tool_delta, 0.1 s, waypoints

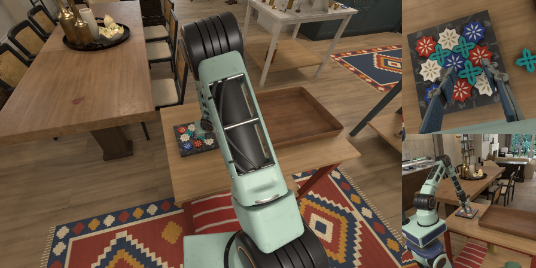R 6 707 596, -12 88 46, 96 -1 28, 53. Base. Camera 762, 0 76 65, 100 0 0

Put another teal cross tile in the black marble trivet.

R498500504499502500515 B500500500
